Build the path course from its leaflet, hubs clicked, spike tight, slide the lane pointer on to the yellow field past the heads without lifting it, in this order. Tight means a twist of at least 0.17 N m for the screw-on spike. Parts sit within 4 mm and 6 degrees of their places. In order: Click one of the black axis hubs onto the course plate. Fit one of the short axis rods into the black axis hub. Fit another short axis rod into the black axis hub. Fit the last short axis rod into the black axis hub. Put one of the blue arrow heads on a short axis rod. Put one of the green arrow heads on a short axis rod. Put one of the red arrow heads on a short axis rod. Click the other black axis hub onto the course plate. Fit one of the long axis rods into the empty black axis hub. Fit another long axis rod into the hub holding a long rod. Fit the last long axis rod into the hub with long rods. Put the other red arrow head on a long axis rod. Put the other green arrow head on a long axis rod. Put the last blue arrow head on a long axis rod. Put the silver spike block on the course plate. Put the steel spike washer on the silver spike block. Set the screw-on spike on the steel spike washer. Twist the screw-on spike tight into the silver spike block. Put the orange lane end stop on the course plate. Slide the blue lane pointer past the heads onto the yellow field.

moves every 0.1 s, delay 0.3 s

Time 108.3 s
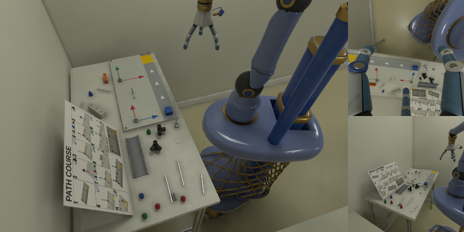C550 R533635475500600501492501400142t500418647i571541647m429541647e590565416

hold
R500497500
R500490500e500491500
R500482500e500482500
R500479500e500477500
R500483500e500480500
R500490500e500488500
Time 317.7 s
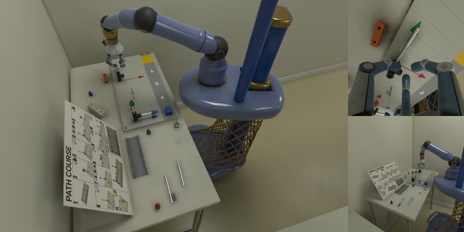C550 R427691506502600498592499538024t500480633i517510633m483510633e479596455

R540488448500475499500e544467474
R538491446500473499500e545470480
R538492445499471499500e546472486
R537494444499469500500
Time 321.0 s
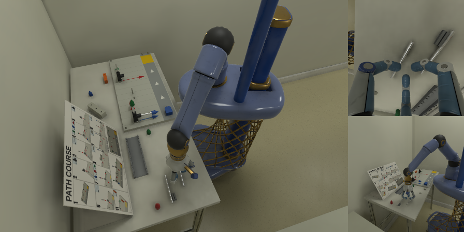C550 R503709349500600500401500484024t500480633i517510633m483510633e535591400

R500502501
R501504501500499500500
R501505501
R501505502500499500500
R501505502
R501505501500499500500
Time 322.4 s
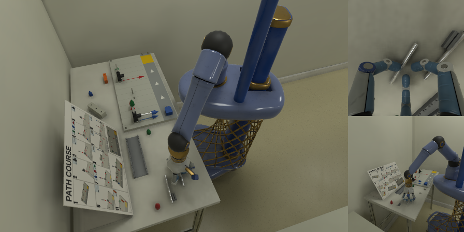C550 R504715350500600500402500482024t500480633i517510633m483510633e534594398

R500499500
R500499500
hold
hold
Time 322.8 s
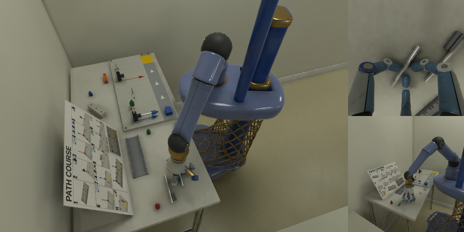C550 R504716350500600500402500482023t500481632i517510632m483510632e534595398

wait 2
Rt500504500i496497500m504498500
R500499501t500505500
Rt500505500i496497500m504497500
R500499500t500504500i495497500m504497500
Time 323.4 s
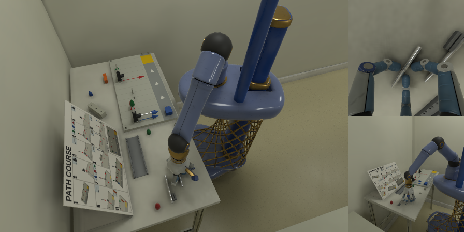C550 R504716350500600500402500482024t500480633i517510633m483510633e534595398

Rt500504500m504497500
Rt500504500i495498500m505498500
Rt500499500i495497500m505497500
Ri495497499m505497499
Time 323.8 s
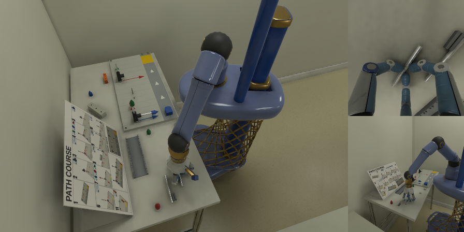C550 R504715350500600500402500482012t500486633i512507633m488507633e534595398

Ri495496499m505496499
Rt500504497i496497496m504497496
Rt500512492i488492488m512492488
Rt500515490i484491484m516491484
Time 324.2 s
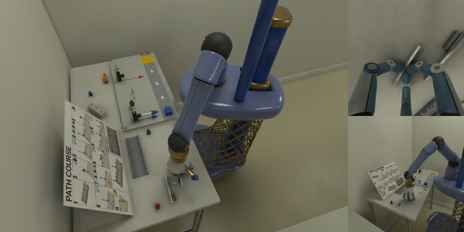C550 R504715350500600500402500482006t500485633i507505633m493505633e534595398

R500499500t500513492i486491486m514491486
R500495500i486490487m514490487
R499489502t500512492i486490486m514490486
R496479511500497500500i485489485
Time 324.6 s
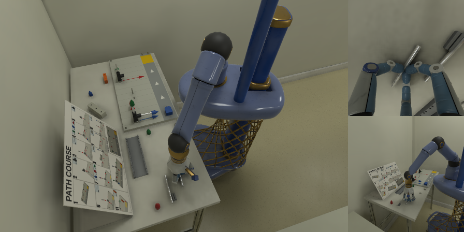C550 R504716350500600500402500482002t500488632i506505632m495505632e534595398

R492469523499495500500t500513491m515489485
R486468539499492499500i484489484m516489484
R481472551499489499500t500514490i483489483
R479476557498486499500m517488483
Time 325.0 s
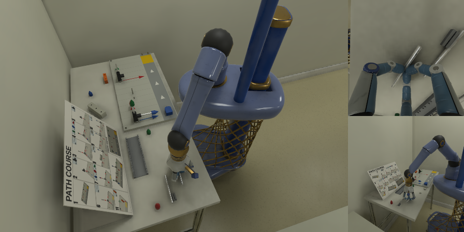C550 R503709352500600500402500479002t500488632i506505632m495505632e534587403

R479479558498484499500t500515490i482488482m517488482
R478483560498482500500t500515489i482488481m518488481
R477486561498481500500i481487480
R477489562498481500500t500516488i481487479m519487480
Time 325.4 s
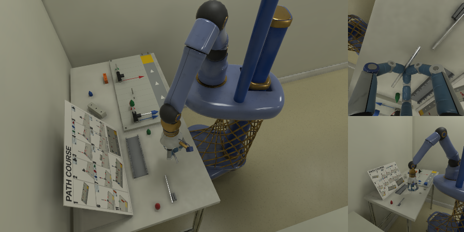C550 R496698373501600496407499463002t500488632i506505632m495505632e528573421

R477492562498480500500i480487479m519487479
R477495562497479500500t500517487i480486478m520486478
R477496561497478500500i479486477
R477498561497478501500m521486477
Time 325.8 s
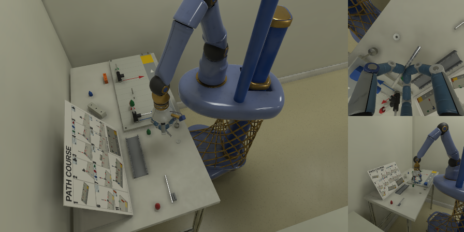C550 R486692399501600492420496440002t500488632i505505632m495505632e523565439

R477499561496478501500e489498529
R477500562496478502500
R477500561496477502500
R477501561496477503500
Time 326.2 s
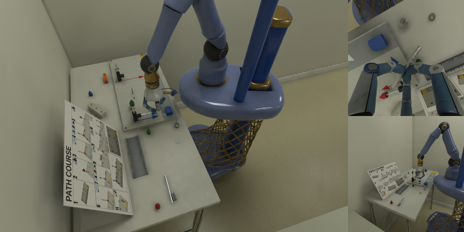C550 R477691424503599488443492418002t500488631i505505632m495505632e518563454

R477502561496478503500
R477503562497479503500
R477504561497480503500
R477505561496481503500
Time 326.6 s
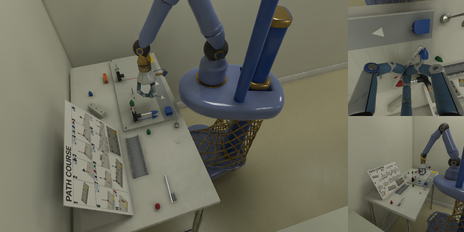C550 R468691450505598482473484405002t500488631i505505632m495505632e512565467

R477506561496482504500
R477508561497483504500
R477510559498485504500
R478515553498487503500e479525529
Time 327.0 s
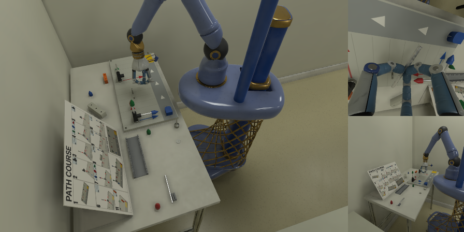C550 R459693476507597478501478402002t500488631i505505632m495505632e505570481

R480518543498489503500
R485517524499493502500
R492513508
R497508499
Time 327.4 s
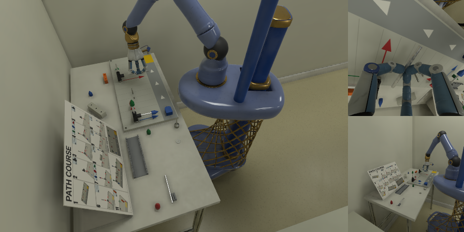C550 R450698500507597475523474406001t500489631i505505632m495505632e497581495

hold
R499501499
hold
hold
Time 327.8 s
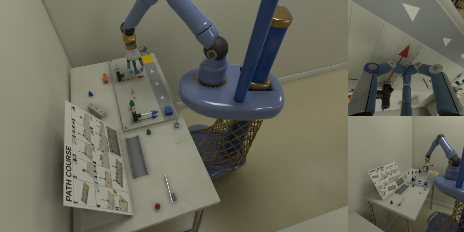C550 R447703504507597475527474407001t500489631i505505632m495505632e494584497

hold
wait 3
R499500500500499501500
R497500499499499504500
R496500499499499505500
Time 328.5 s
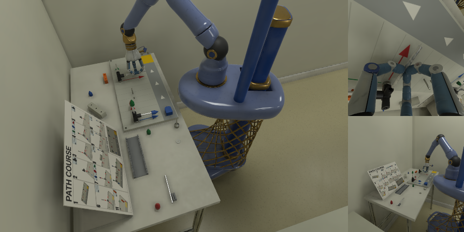C550 R447703504507597475527474407001t500489631i505505632m495505632e494584496

R495500499
R495500498499500501500
R494500498
R495500499
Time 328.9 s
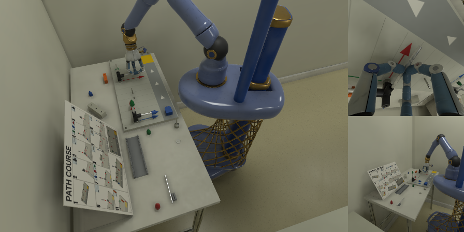C550 R445703504503597474529475408001t500489631i505505632m495505632e495584497

R494500498
R493499497
R500500500
hold
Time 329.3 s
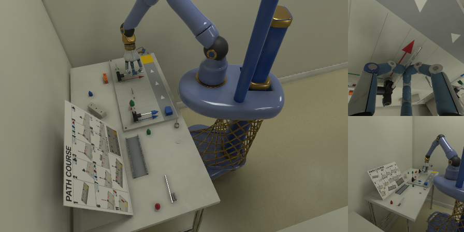C550 R444703503503596474529474408001t500489631i506505632m495505632e494585498

hold
hold
hold
hold
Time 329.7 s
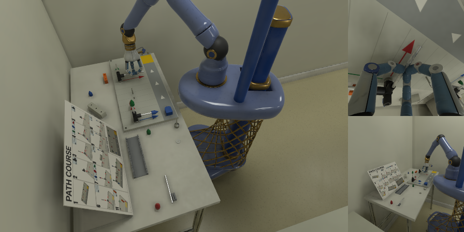C550 R444704503502596474529474408001t500488631i506504632m495505632e494585498

R500499499
R499499499
R498499499
hold
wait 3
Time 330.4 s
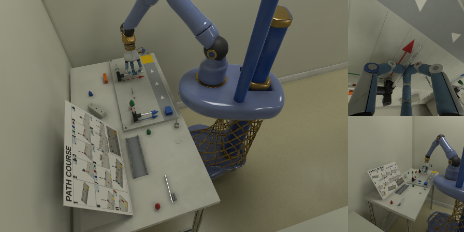C550 R444703503503596474529474408001t500488631i506505632m495505632e494585498

R500499499
hold
R500499501
R500500502
hold
R499500500
R498500500
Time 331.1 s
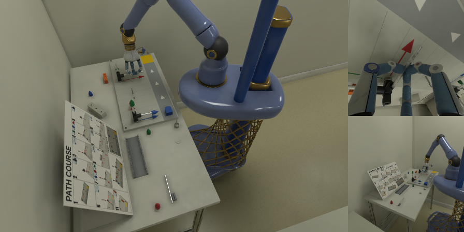C550 R444703503502596474529474408001t500488631i506505632m495505632e494584498

R497500499
R497499499
hold
R498500499
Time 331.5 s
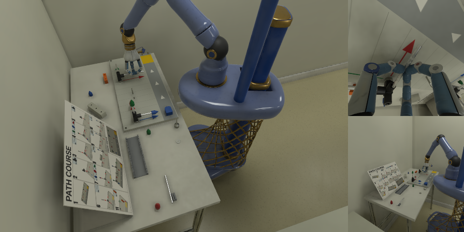C550 R443703503503596474529474408001t500488631i506505632m496505632e494585498

R499502499
R499501499
R500500499
R501499498
hold
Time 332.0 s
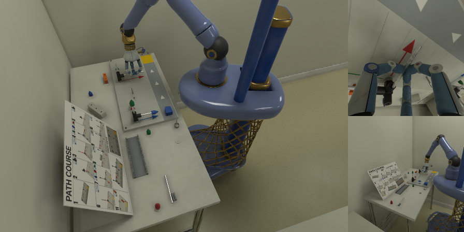C550 R443704503502596474529474408001t500488631i506505632m496505632e494585498

R501499499
R501499500
R500499500
R499499500
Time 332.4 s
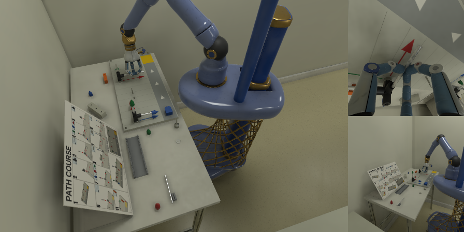C550 R444704503502596474529474408001t500488631i506505632m495505632e494584498

R498500499
R497500499
hold
hold
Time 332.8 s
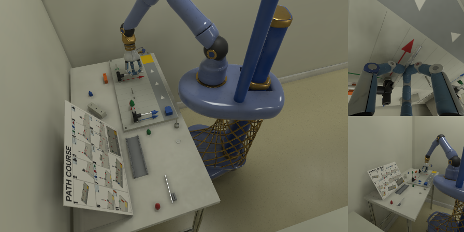C550 R444703503502596474529474408001t500488631i506505632m496505632e494584498

R498499499
R499498500
hold
R500499501
R500499502
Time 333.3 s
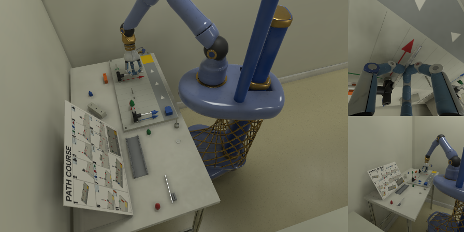C550 R444703503502596474529474408001t500488631i506505632m496505632e494584498

R499500502
R498500500
hold
R497499499
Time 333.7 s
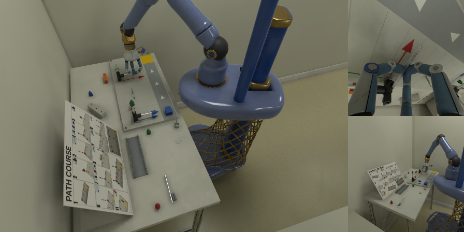C550 R443703503502596474529474408001t500488631i506505632m496505632e495584498

hold
R498500499
R499501500
hold
R500500501
R500501502
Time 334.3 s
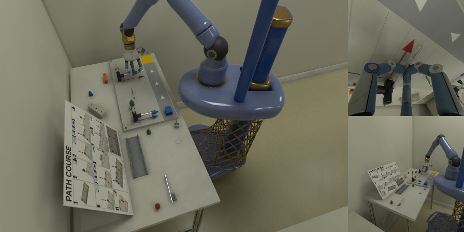C550 R443703503502596474529474408001t500488631i506505632m496505632e494584498

R499501501
R499501499
R498500498
R498499499
